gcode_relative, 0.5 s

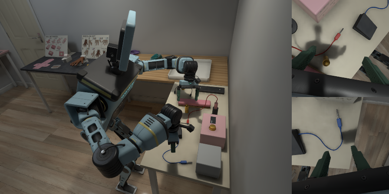R 494 -218 942, 0 0 -100, 33 -94 0, 50. L 503 156 956, 0 -37 -93, -85 -48 19, 110. Base. Camera 643 -763 1649, -35 74 -58, 93 35 -11

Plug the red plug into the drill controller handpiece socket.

T2 G91 G1 X1.8 Y-24.2 Z-1.3 A13.8 B-1.1 C-17.1 S110.0
